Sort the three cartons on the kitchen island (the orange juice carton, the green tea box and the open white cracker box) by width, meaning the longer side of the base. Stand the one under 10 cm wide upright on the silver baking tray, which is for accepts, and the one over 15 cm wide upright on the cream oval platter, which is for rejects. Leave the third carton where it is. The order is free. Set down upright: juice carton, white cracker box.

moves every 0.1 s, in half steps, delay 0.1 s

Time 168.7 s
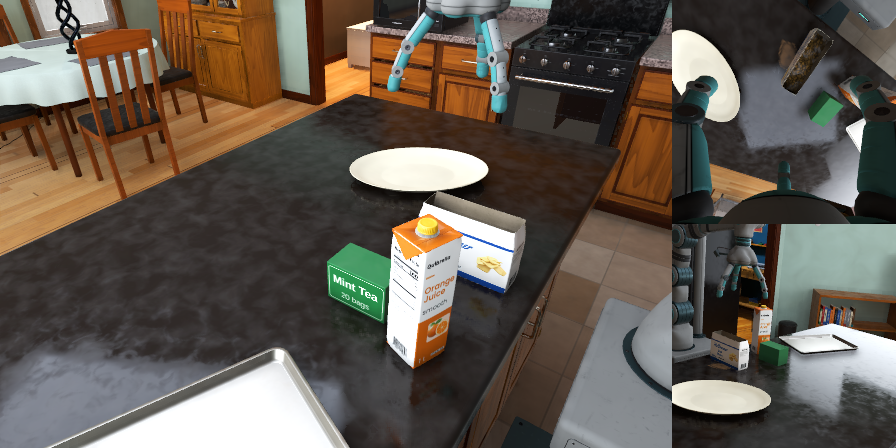C533 R551557444500600500439500421185t500394679i591553679m409553679e629513375

hold
R503510494
R505526487
R508542479
R511556474
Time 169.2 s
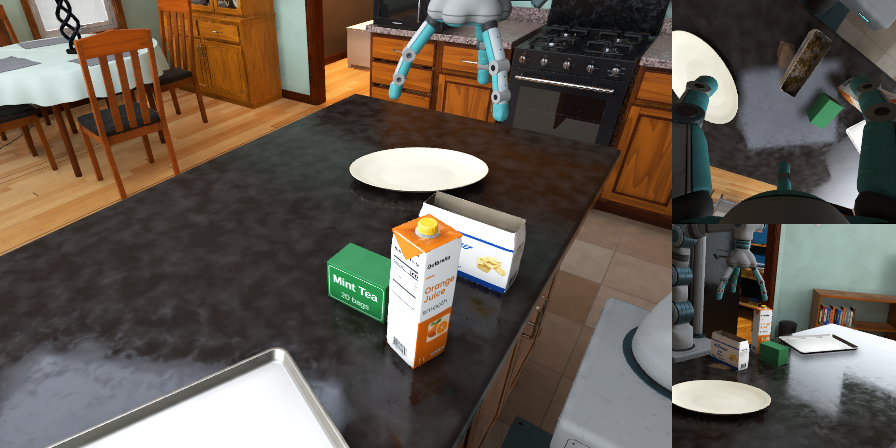C533 R552563441500600500439500420185t500394679i591553679m409553679e633513373

R513566466
R513574462
R515576462
R515574464
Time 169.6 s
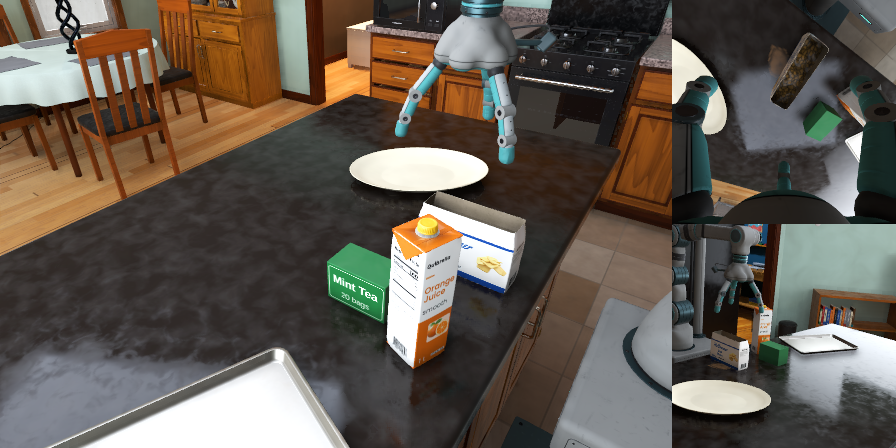C533 R556581432500600500439500420185t500394679i591553679m409553679e641513368

R515566466
R512558470500502500500
R509550475
R510544480
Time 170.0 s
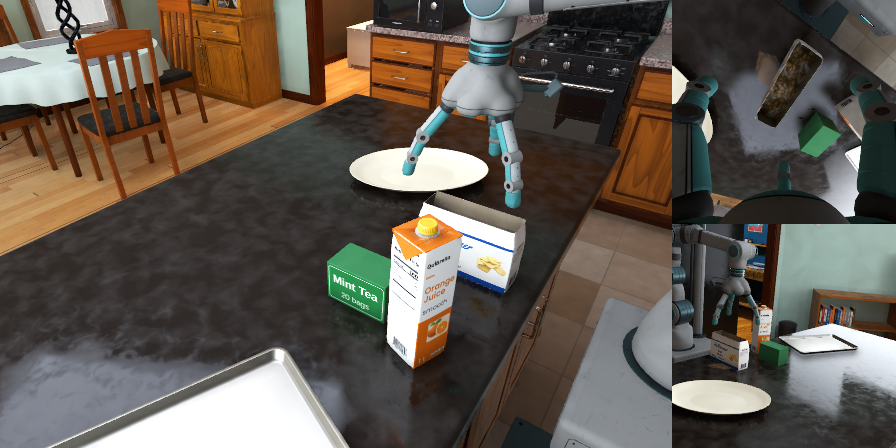C533 R558592427500600500439500421185t500394679i591553679m409553679e646514366

R507528485
R501510494
hold
R500500500
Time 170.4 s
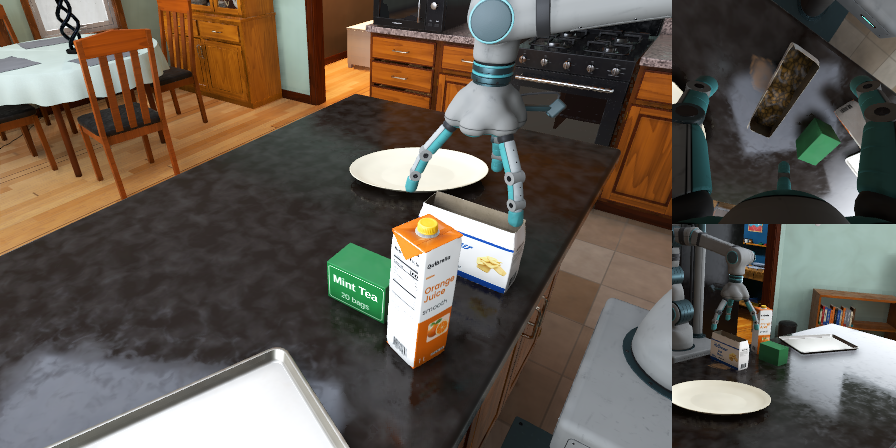C533 R559596425500600500439500421185t500394679i591553679m409553679e648515366

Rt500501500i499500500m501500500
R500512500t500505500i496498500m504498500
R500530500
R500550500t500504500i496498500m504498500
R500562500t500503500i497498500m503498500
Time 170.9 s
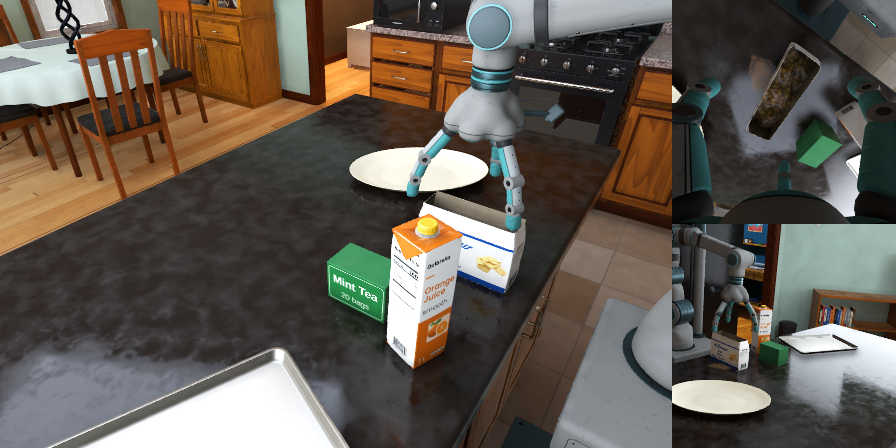C533 R559602425500600500439500421182t500399679i587550679m413550679e647515366

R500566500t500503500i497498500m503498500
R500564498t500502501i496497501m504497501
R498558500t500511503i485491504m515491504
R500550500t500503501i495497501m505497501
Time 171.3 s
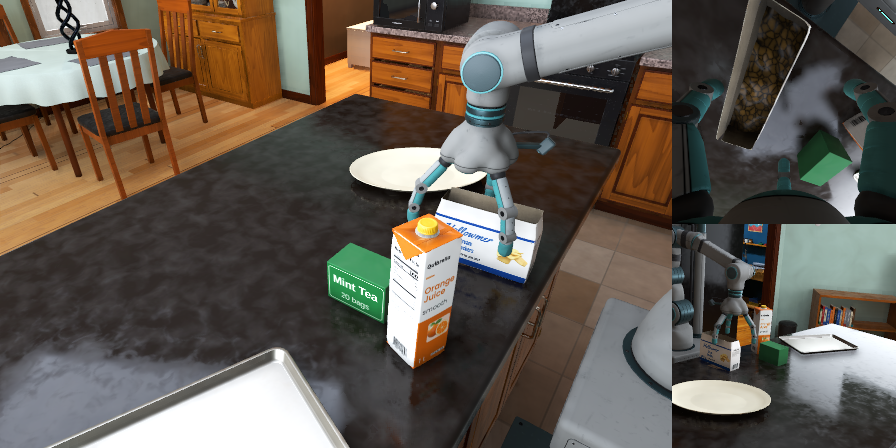C533 R559617425501600500439500421170t500403680i581547680m419547680e643515368

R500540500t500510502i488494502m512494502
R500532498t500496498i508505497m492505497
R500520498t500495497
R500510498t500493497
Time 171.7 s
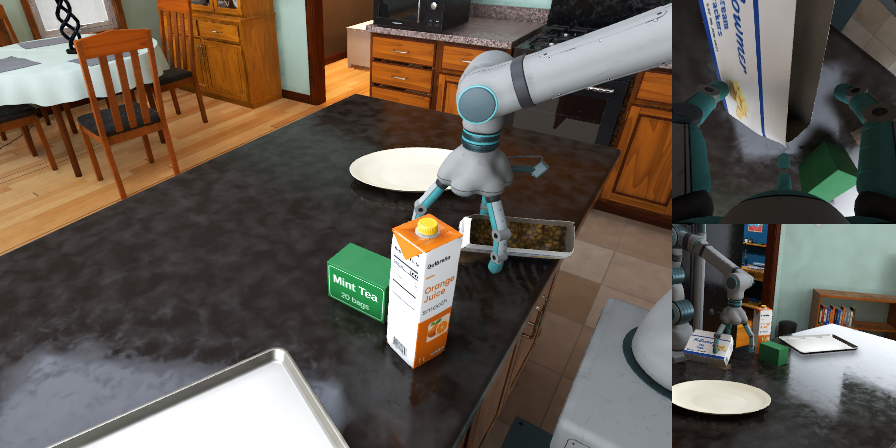C533 R559623424501600500439501421161t500406680i577545681m423545681e641515368

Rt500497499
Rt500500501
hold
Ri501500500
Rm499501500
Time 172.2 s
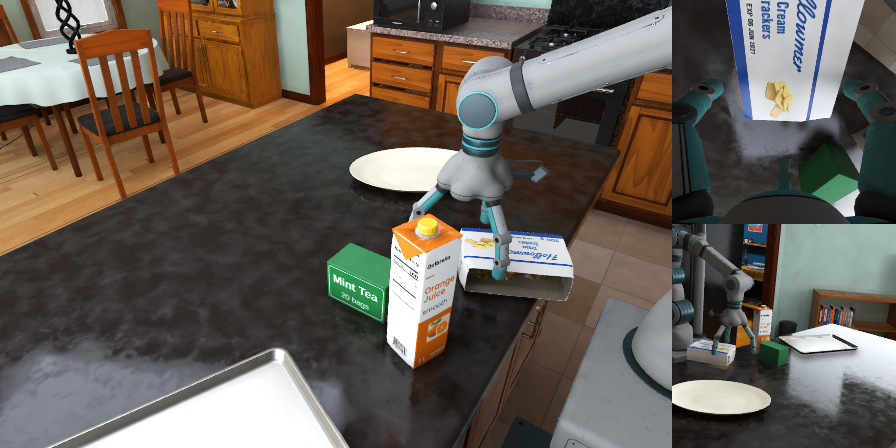C533 R559624424500600500439500421174t500402679i584548679m417548679e642515368

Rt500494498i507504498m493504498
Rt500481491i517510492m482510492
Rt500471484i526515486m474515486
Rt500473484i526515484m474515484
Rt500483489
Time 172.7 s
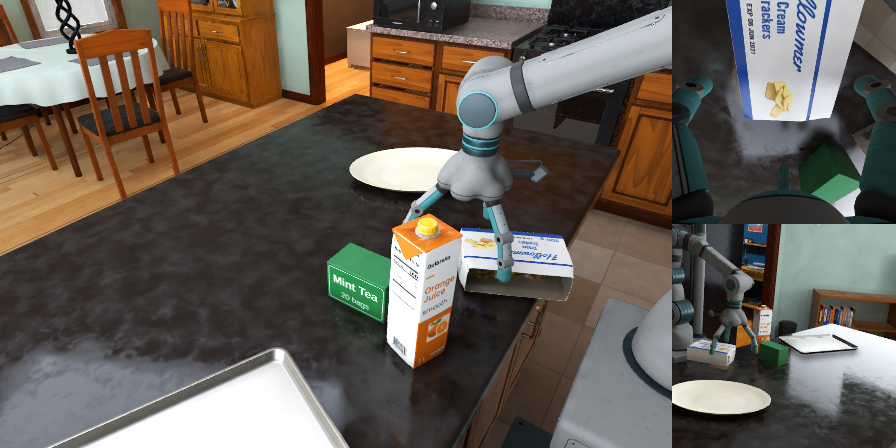C533 R559624424500600500439500421185t500379668i603559670m397560670e642515368

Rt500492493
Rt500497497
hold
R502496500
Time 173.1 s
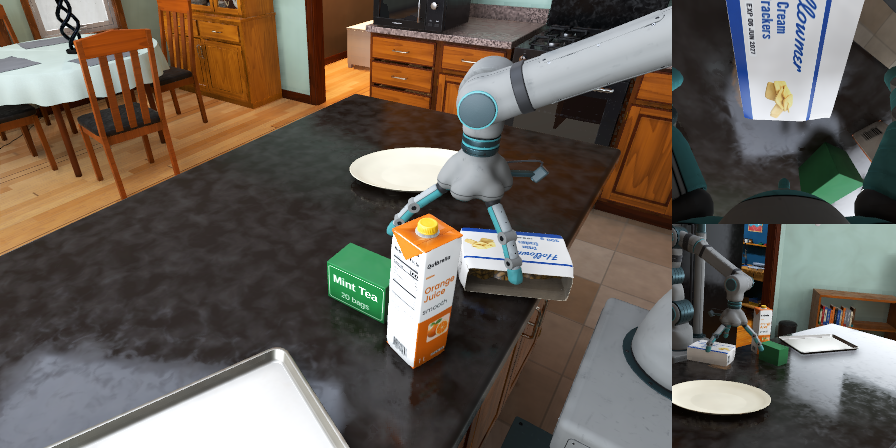C533 R559624424500600500439500421185t500367659i616567661m384567661e642515368

R512486500504498499500
R523476498509498496500
R523474496516496493500
R522478494522494490500
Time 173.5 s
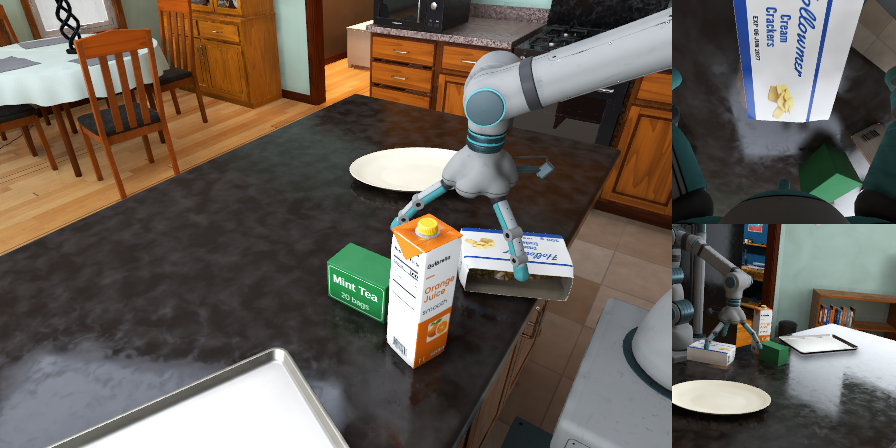C533 R562620424502600505440505420185t500367659i616567661m384567661e647515366

R522480492527492487500
R520480492529492485500
R520480490531492486500
R519482487531492486500
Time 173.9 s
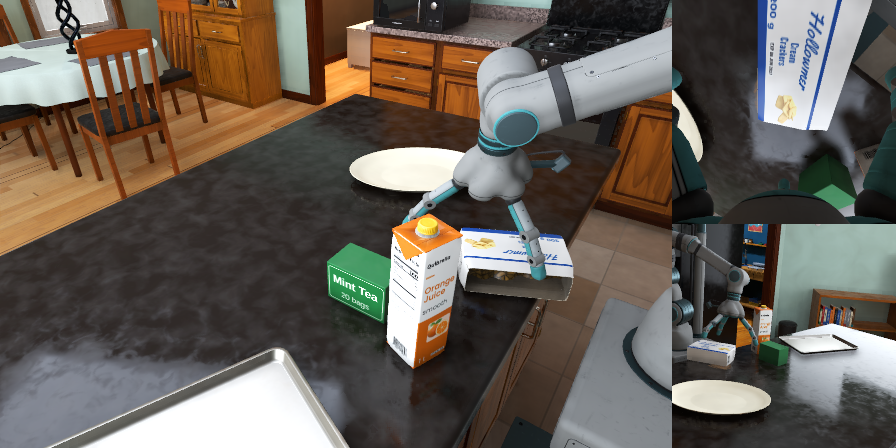C533 R567615423511595529447531421185t500367659i616567661m384567661e656517367

R517484487532490484500
R517486485532490484500
R516488483531492486500
R514490480531492486500
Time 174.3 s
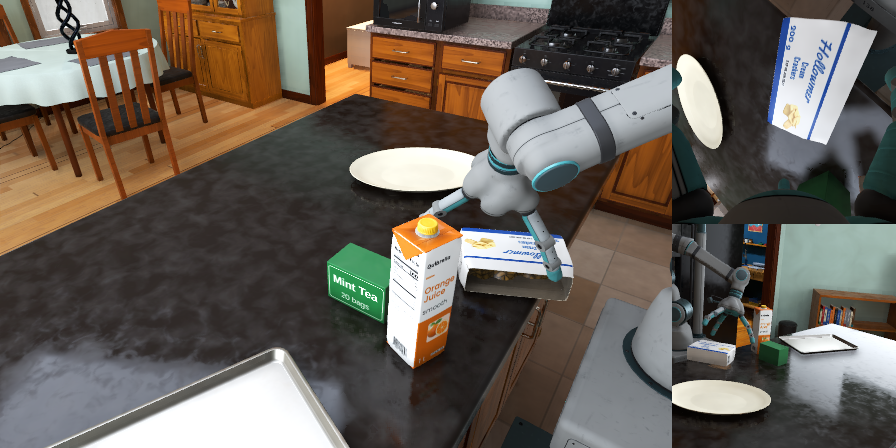C533 R571611421519583553457555428185t500367659i616567661m384567661e660518372

R512494478531492486500
R510494478531492486500
R510496478530492483500
R511498476530492483500
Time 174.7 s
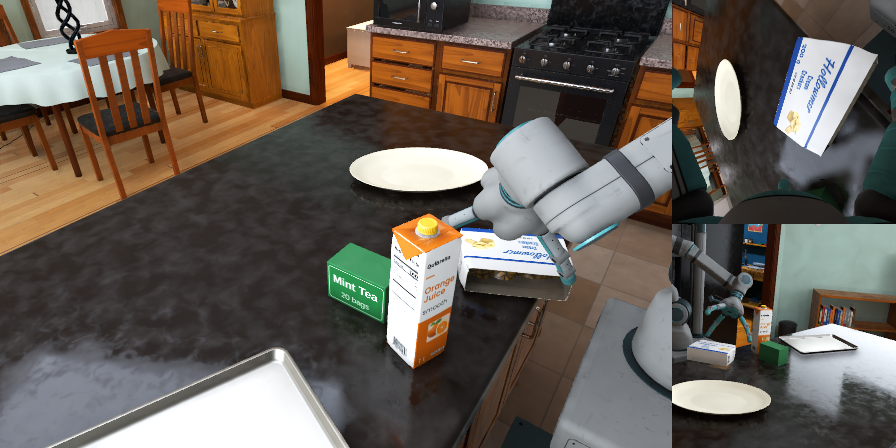C533 R574609417522568570467573440185t500367659i616567661m384567661e655518376

R509498475531492486500
R507498473531492486500e456502498
R507502473531492486500
R509504473529492485500
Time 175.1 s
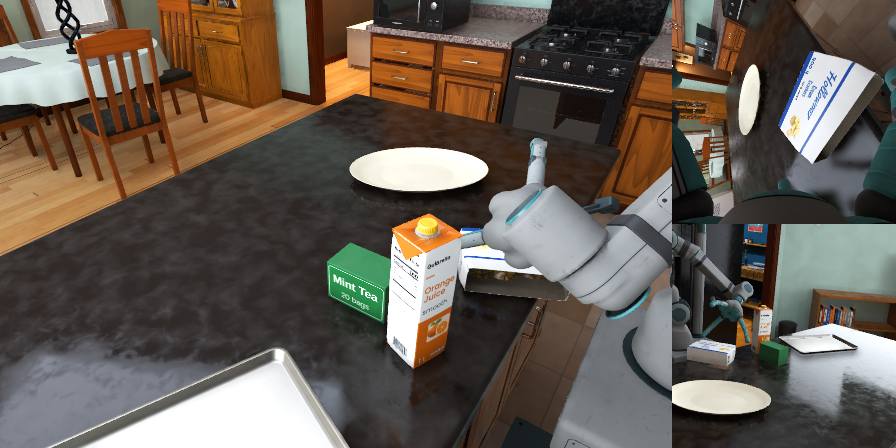C533 R576608411523546586479588458185t500367659i616567661m384567661e646518376

R511508476529492485500
R510512478529492485500
R509520483527494487500
R508524491523496488500
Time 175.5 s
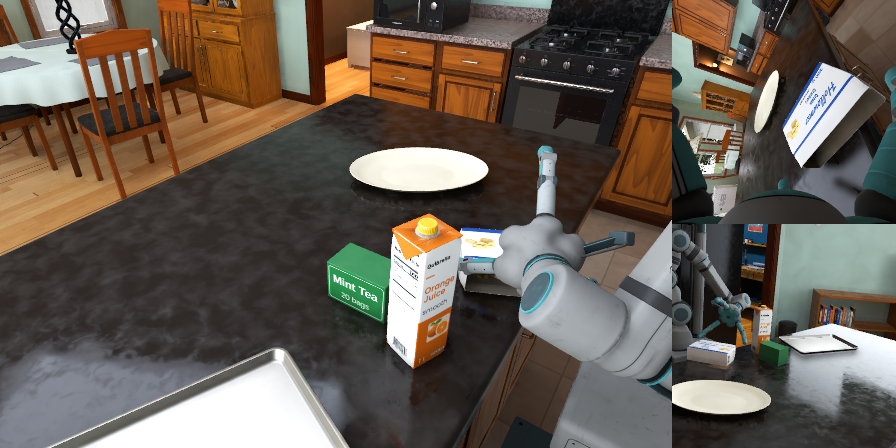C533 R578609406521523595491597479185t500367659i616567661m384567661e633518369

R506526499518496489500
R503528507516496493500
R502530511511496496500
R502532513507498497500
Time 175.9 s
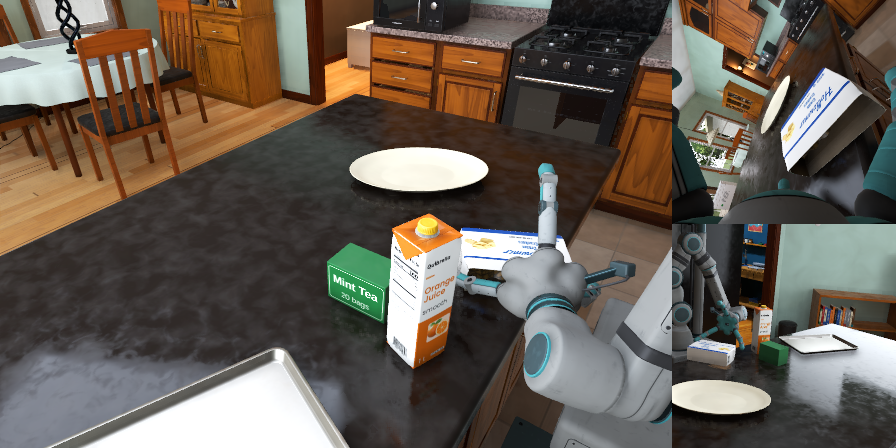C533 R579615407519507598498600493185t500367659i616567661m384567661e622521362

R502530513
R502524511
R503512507
hold
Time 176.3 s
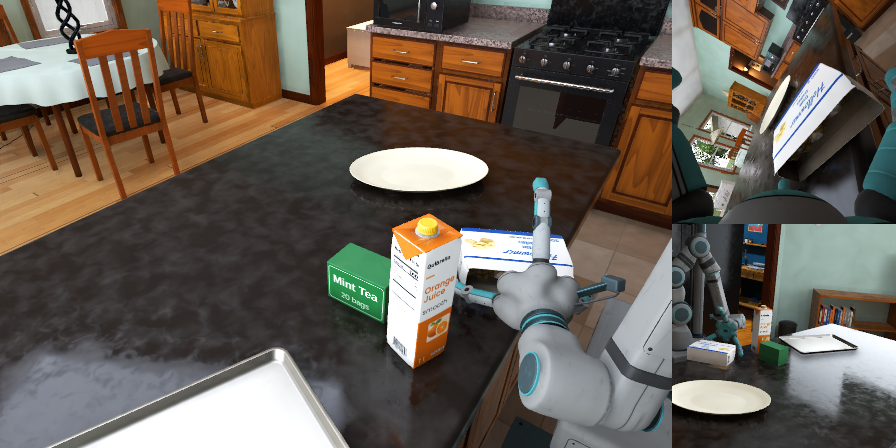C533 R579621409518505598499600495185t500367659i616567661m384567661e617524359

hold
Rt500503502i499500500m501499500
R499498504t500513511i489494508m511493508
R499498506
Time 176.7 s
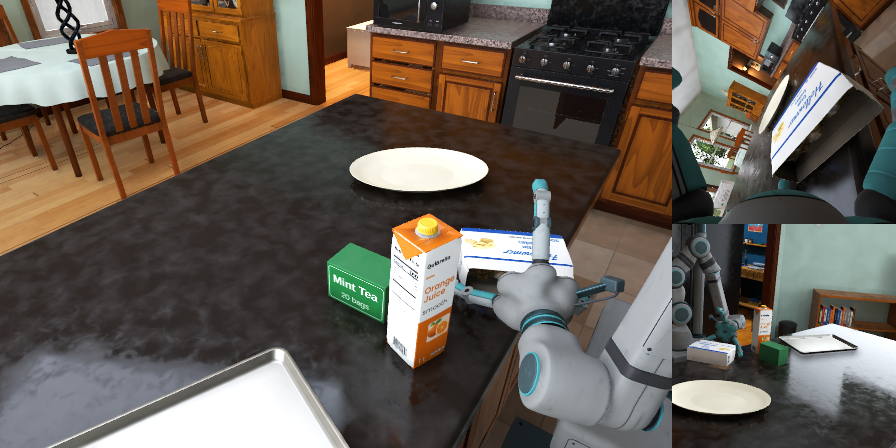C533 R579621409518505598499600495185t500368660i615566662m385566662e617523359

Rt500511509i490494508m511494508
Rt500511508i491494507m511494508
Rt500511507i488493509m511494508
Rt500510506i489493508m510495507
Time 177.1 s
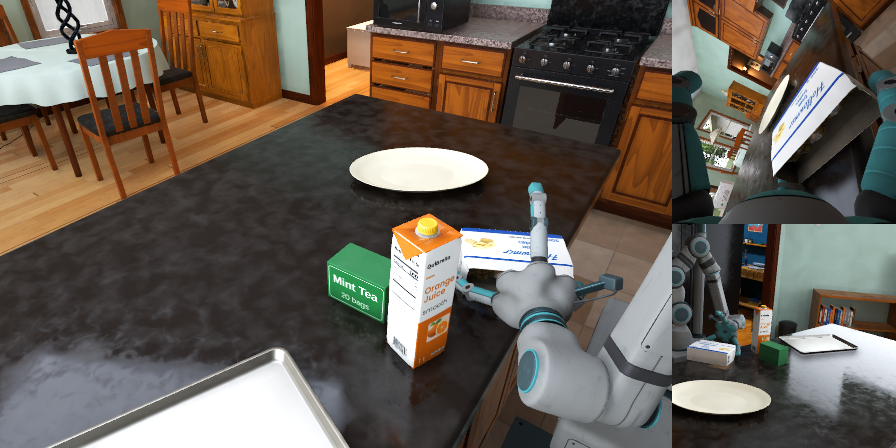C533 R579621410518505598499600495185t500384673i602559671m399558672e617523360

Rt500499499i496498502m502499501
R502498500t500505500i485493505m514493505
R501494504496500499500t500515504i471485509m528485509
R500490508490500500500t500525507i461479510m539479510
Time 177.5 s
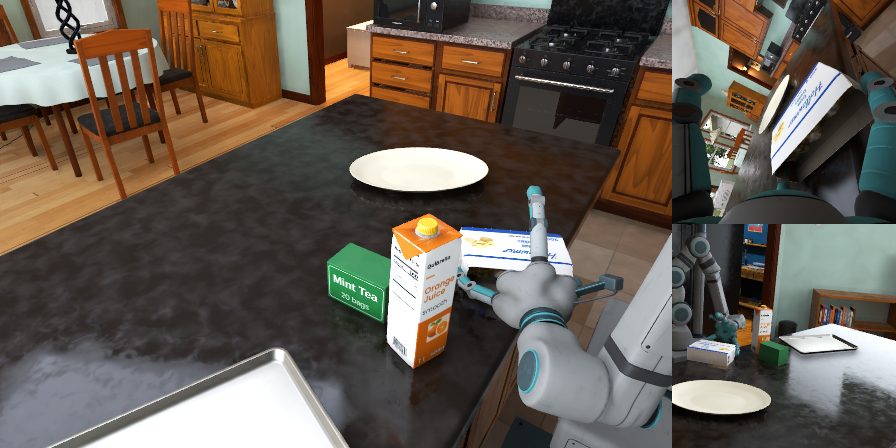C533 R579620410518506598499600494185t500394677i598553674m401553674e619523361

R502486511485500503500i461481510m539482510
R503482515483500505500t500512503m538486509e573490546
R504478519479500504500t500483497i497505502m504505503e593498556
R506474523475500505500t500480496i497508502m504507503e605500557
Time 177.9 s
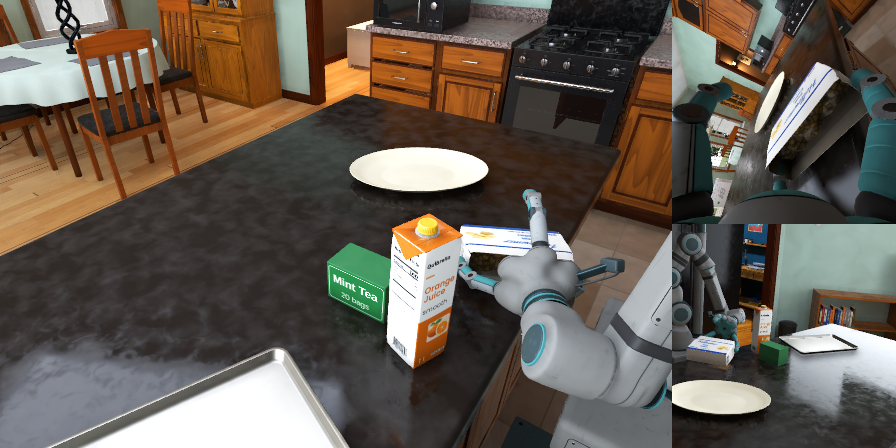C533 R580617414518521596496598480183t500411682i597545677m402545676e634521370

R505474529471500505500i496508502m505508503e612506552
R506476534468500506500i493506503m509505503e614518544
R508476534468500506500i490505504m511505504e612526530
R508478534468500506500i488503504m512504504e603532514
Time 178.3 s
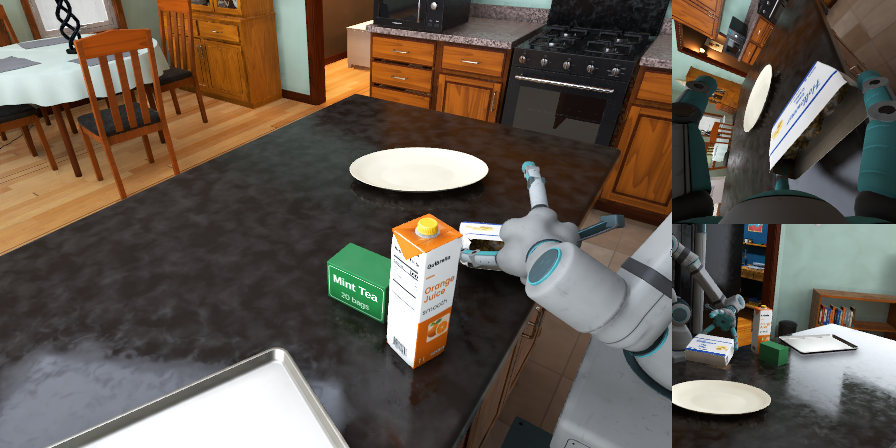C533 R581613420517544588492590457185t500393678i600557675m401556676e658524380

R507482536468500506500i486501505m513502505e592534497
R507484538468500506500i485498505m515499505e579532480
R507486538468498506500i485497506m516498506
R507488538468500506500i484496506m517497506
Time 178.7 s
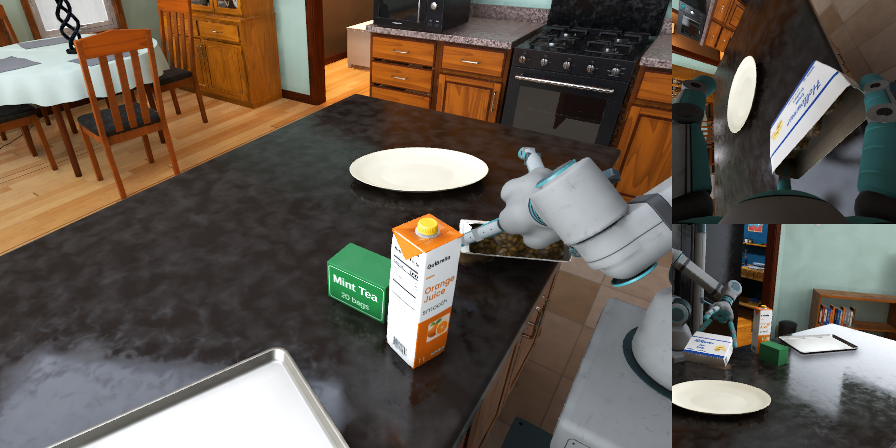C533 R582610427514563576489578438185t500393678i598559675m402558676e676531376

R509488540468500506500i483495507m517496506
R509490540468500506500i482494507m518496506
R509492540468500506500i481494507m518495506
R507492540468500506500i479494507m519495506
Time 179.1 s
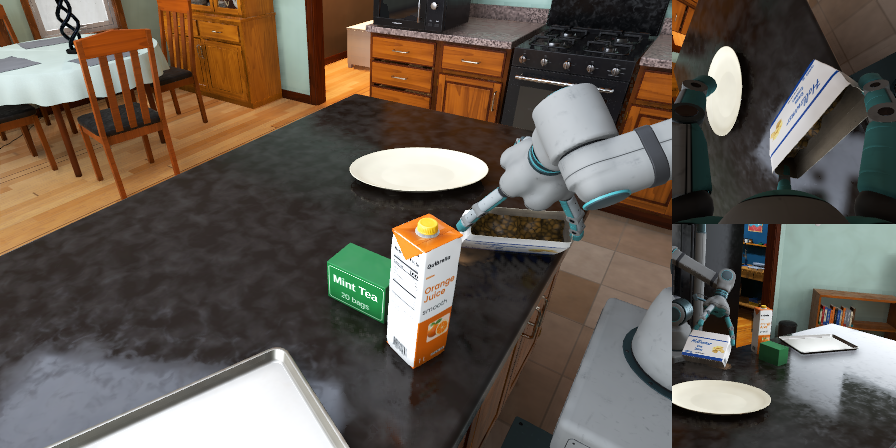C533 R584609436511581558486559421185t500393678i598557676m403556676e677530362

R507490540468500506500i478494507m520495506
R507490540468500506500i478494507m521495507
R507490540468500506500i477494507m522494507
R507492540470500507500i477495507m523494508
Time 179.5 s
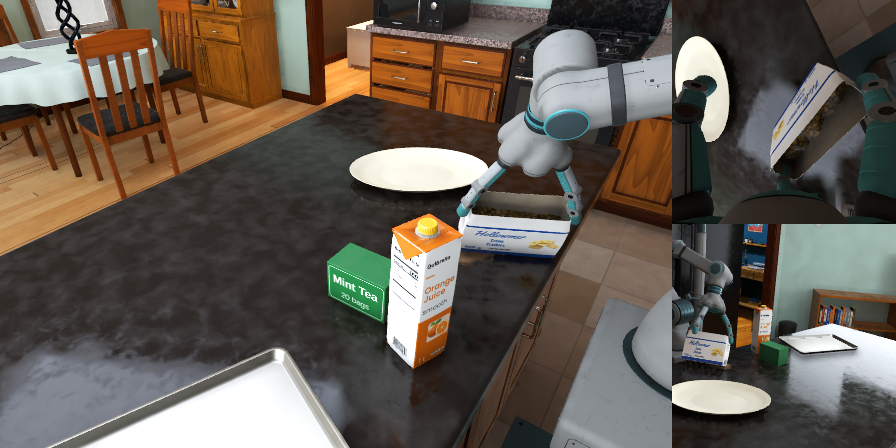C533 R585607445506594533483533407185t500393678i597554677m403556676e664525354

R507492536471500505500i476495507m524494508
R506492534473500505500i476496507m526494508
R505494529475500505500i475496507
R505496525477500504500i474496507m527493509
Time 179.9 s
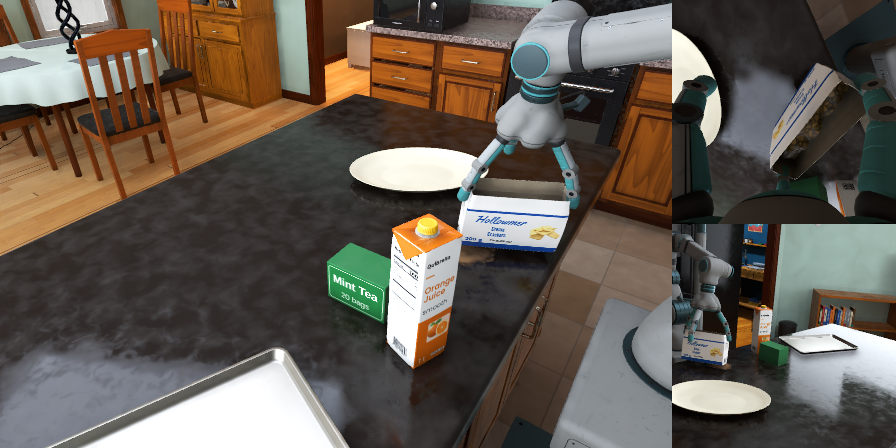C533 R587606451501599512483512402185t500393678i596553677m403555676e649520358

R504496521481500503500m528493509
R504496519483502503500i473496507m529493509
R503494517485502503500i472496508m530494509
R501496515487500502500m531495509
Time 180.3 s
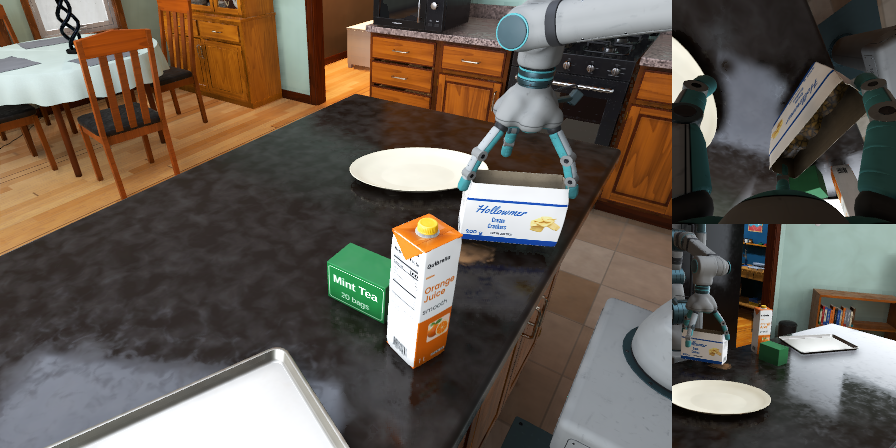C533 R587606455499600499482499402185t500393678i596553677m403553677e641518365

Ri471496508m532495509
Ri470496508
Ri468496508m532496508
Ri468496509m533496508
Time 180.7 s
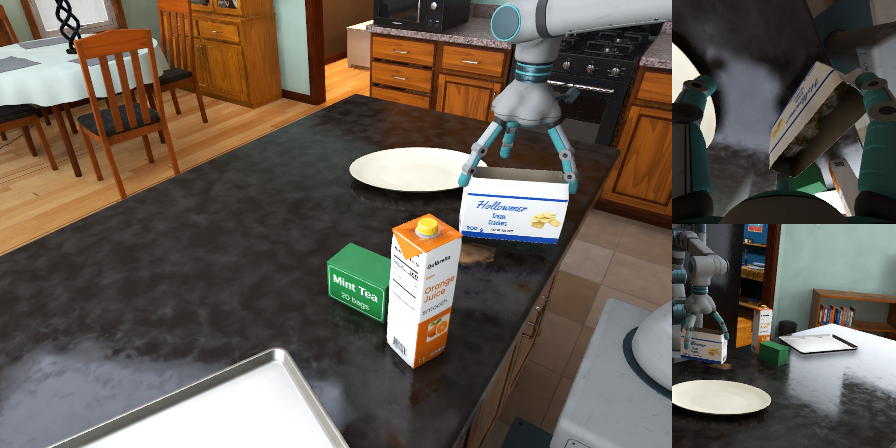C533 R587606456499600496482495402185t500393678i597554676m404553677e639518367

R499496504i467496509m534496508
R492492519i466495509
R485490536498498500500i465495509m535496508
R476488552498496500500i464495509
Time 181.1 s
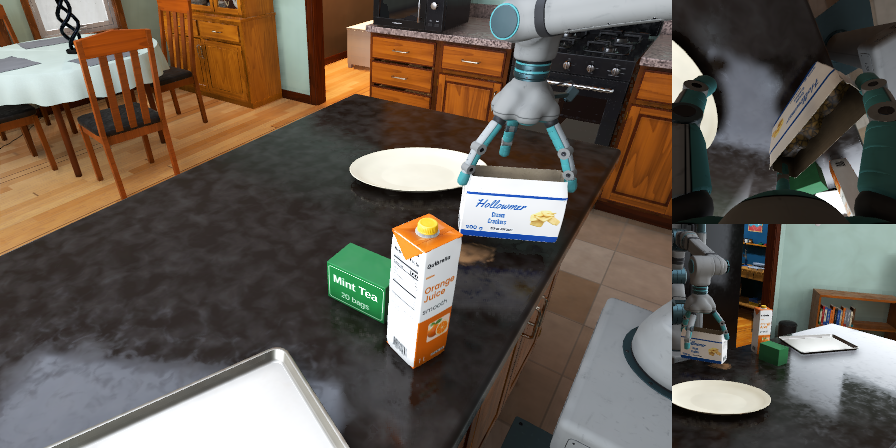C533 R586604460499600495483495402185t500393678i597554677m404553677e636517370

R469486567500496500500i463495509m536496508
R464484581502494500500m537496508
R461486588502492500500i462495509
R458488594502492500500i461495509m538496508
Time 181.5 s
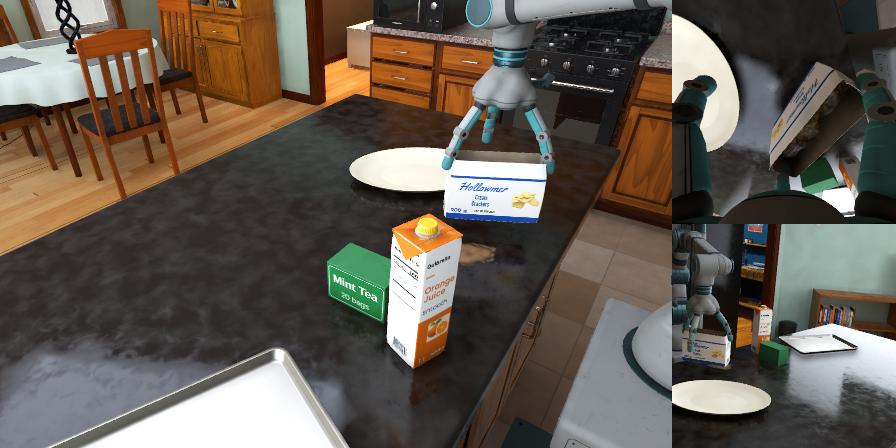C533 R579602475500600495487495401185t500393678i596554677m405553677e625518385

R457492596502492500500i460495509
R457494598502490500500m539496508
R457498598502490500500i459495509
R460500592502492500500i458495509m540496508
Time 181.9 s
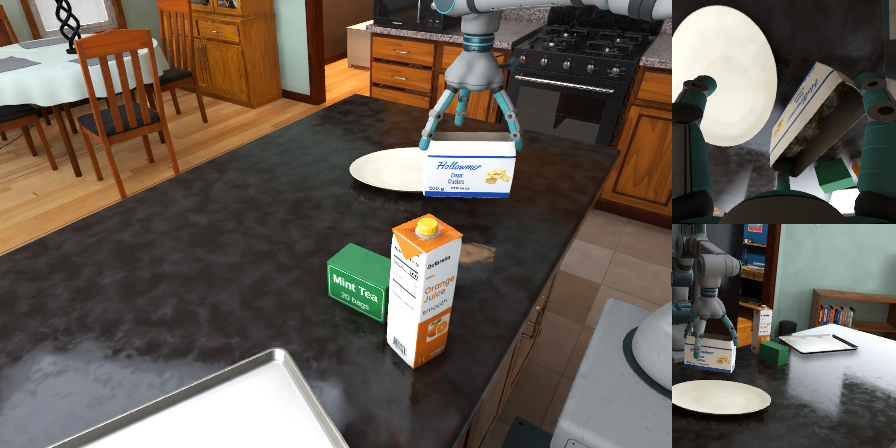C533 R569600496501600496494496400185t500393678i596554677m405554677e613525404

R461500586502494500500i457495509m541496508
R465498579502494500500
R468498571502494500500i456494509m542496508
R471498566502494502500i455494509
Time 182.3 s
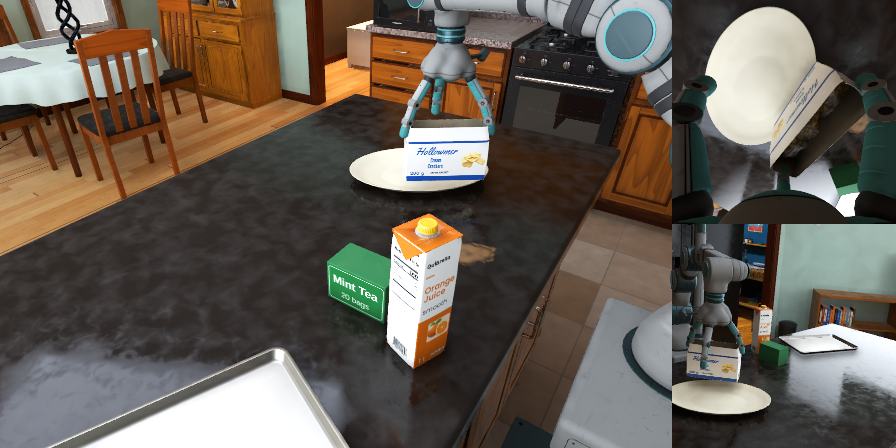C533 R560600516502600497500497400185t500393678i596554677m405554677e603537421

R475502558502496502500m543496508
R476502550502496500500i454494509
R479508547i453493509m544495508
R480522541i452493509
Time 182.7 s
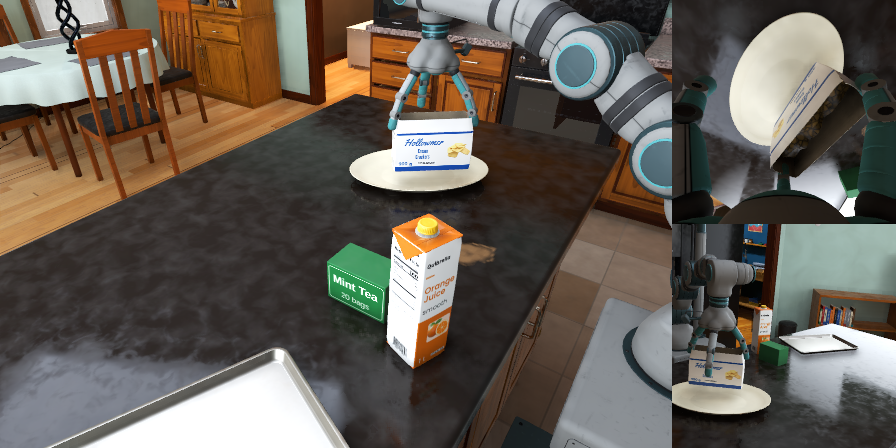C533 R555601527501600497503497400185t500393678i596554677m405554677e596552433

R485534534500498500500m545495508
R490538520i451493509
R496536509m546495508
R500528502i450493508
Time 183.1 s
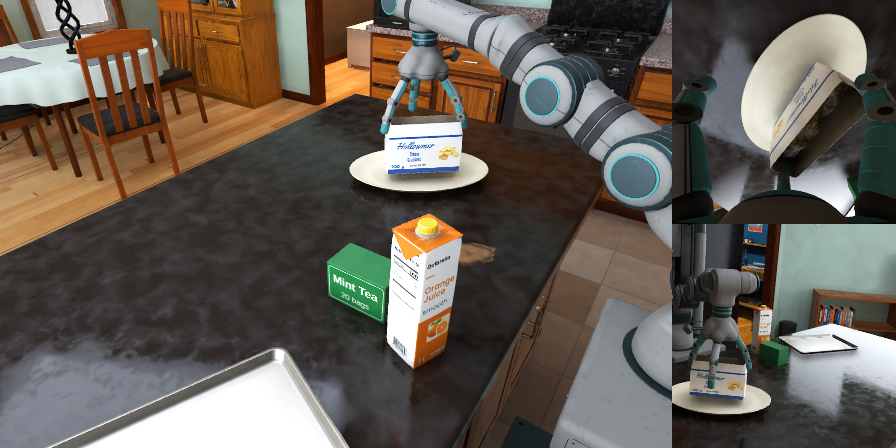C533 R553610533502600497504497400185t500393678i596554677m405554677e593560438

R500518500i449493508m547495507
hold
Ri449493508m548494508
Ri449493508
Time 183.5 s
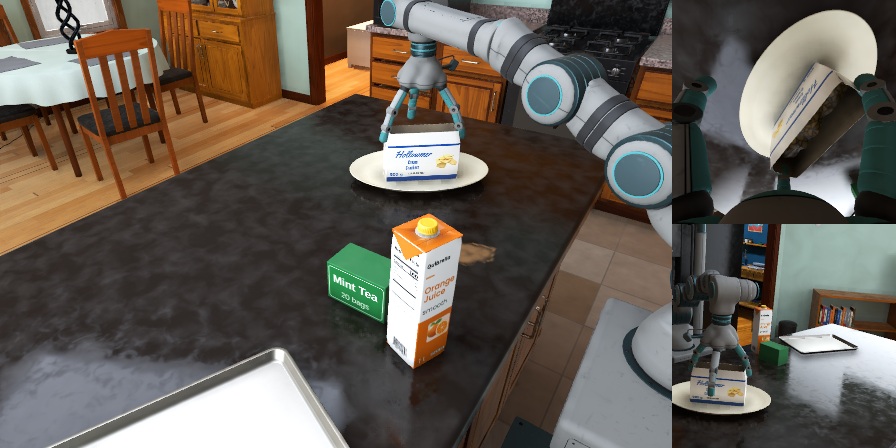C533 R553612533501600498504498400185t500393678i595554677m404555677e593559438

Ri448493508m549494508
R500500498t500489494i459499505m538500505
Rt500478485i474507500m524507500
R500500500i479509498m520509498
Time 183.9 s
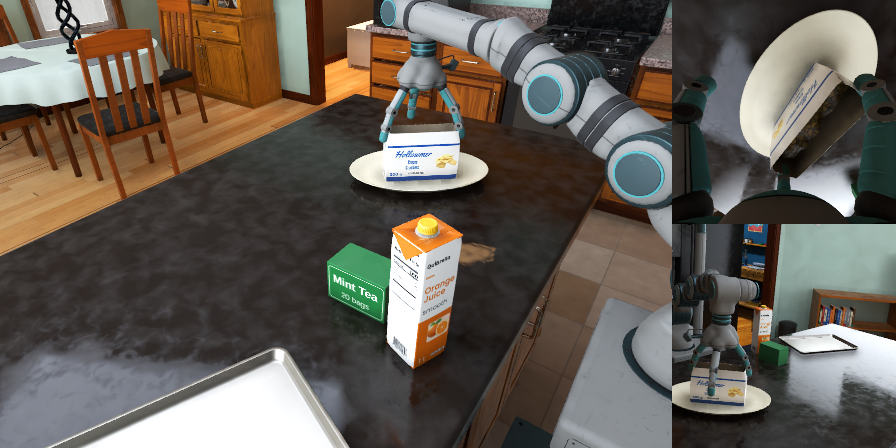C533 R553612533501600498504498400185t500383672i594557676m403558674e593559437

Rt500489491i484509498m517507499
Ri486506499m515505500
Ri487505500m512501502
Ri490503502m510500503
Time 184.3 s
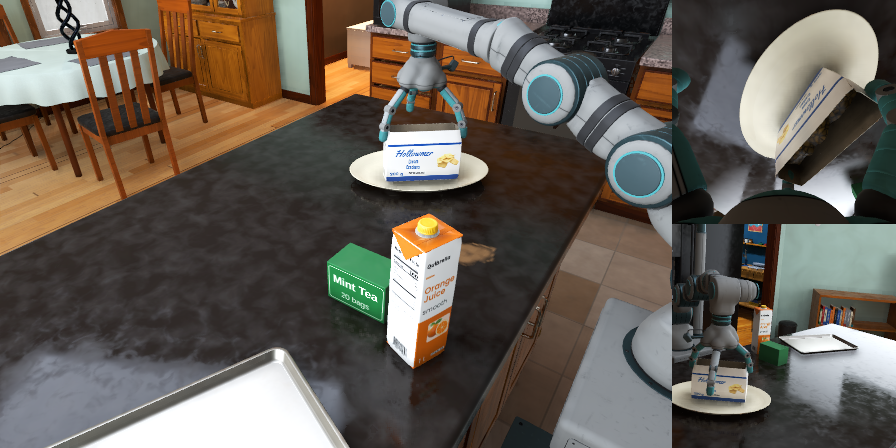C533 R552612533501600498504498400185t500372663i596567668m402568667e593559437

Ri492501503m508498504
Ri495500503m506498504
Ri497498503m503497503
R500492498i499498502m502497502
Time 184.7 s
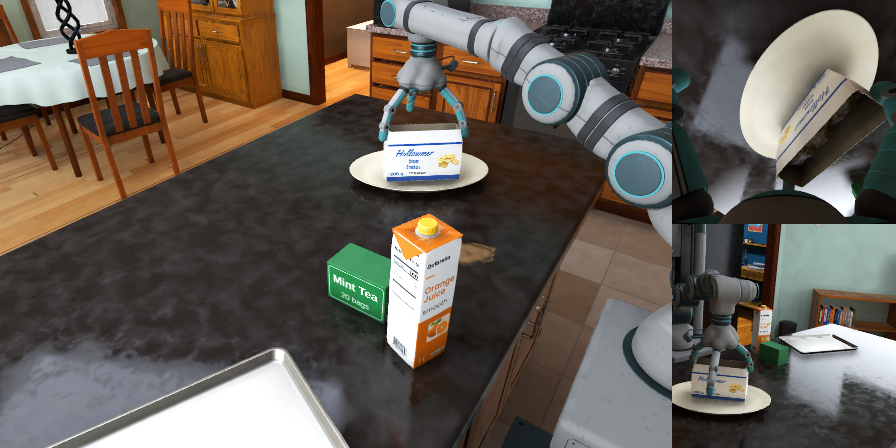C533 R552613533501600498504498400185t500372663i598570667m401567668e593559437

R500480498i501497501m499498501
R502468498i506496499m496499500
R503456496i512496497m492499498
R503450493i512497496m490499496
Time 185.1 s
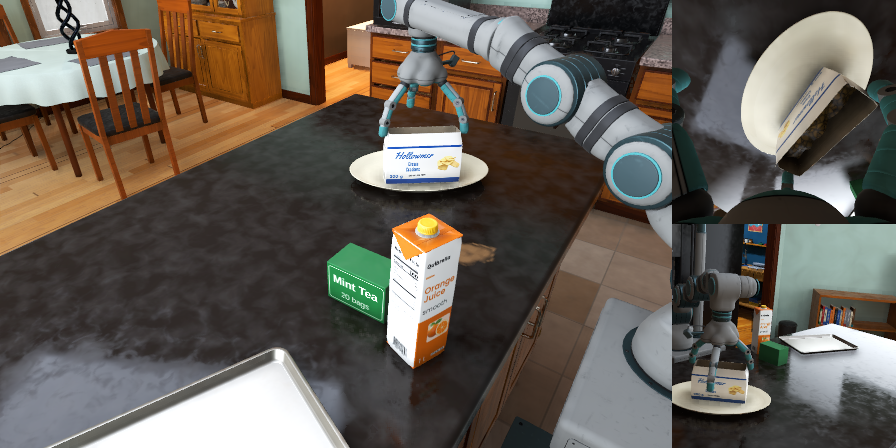C533 R553606533501600498504498400185t500372663i602565668m398565668e593560438

R507450487m492499496
R509452485
R509456483m497500498
R507470485i501500499
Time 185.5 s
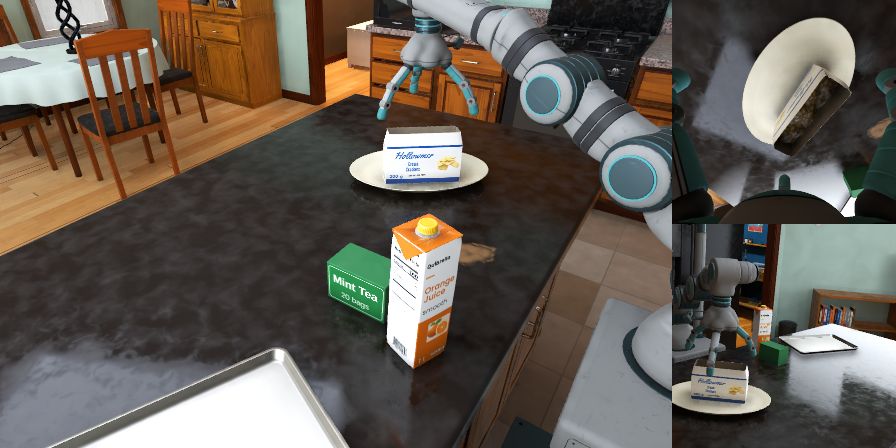C533 R554596530501600498504498400185t500372663i610564665m390564664e593558437

R504486491
hold
hold
hold
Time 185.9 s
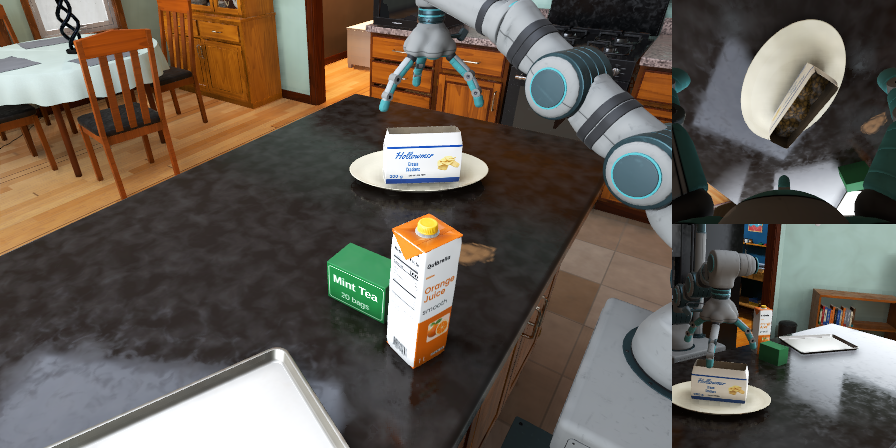C533 R555593529501600498504497400185t500372663i610564664m390564664e594556437

R499496482500500502500t500509507i492495507m508495507
R497492461497500506500t500511509i489494509m510494509
R497486442497500507500t500511509i490494509m511494509
R496490434497500507500t500510507i489494508m511494508
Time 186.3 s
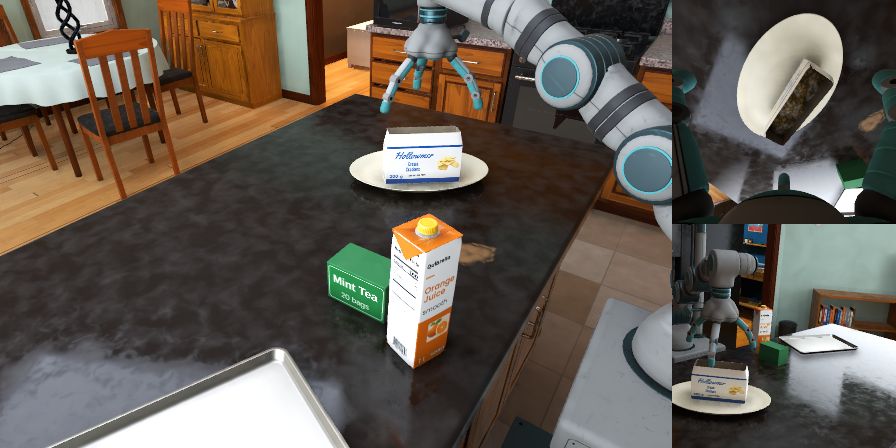C533 R554592523499600496504496400185t500381670i603560670m396560670e598545429

R495484422496500509500t500510506i490494507m510494507
R496484414494500511500t500500499i497498501m502498501
R496484406491500513500t500509503i486492506m514492506
R493482397489500514500t500500501i498499502m502499502
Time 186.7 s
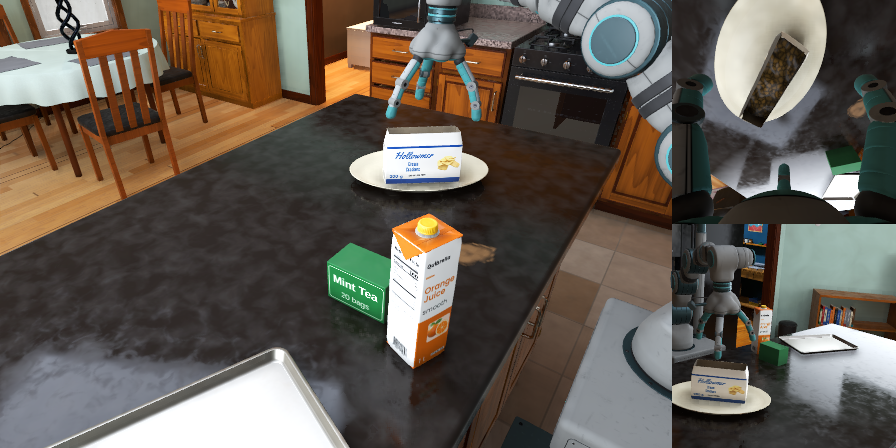C533 R553590505491599493504493400185t500388675i594554677m405554677e607530412

R494482393489500516500
R496482393489500516500t500501501
R494482395489500516500t500503501
R494480395488498518500
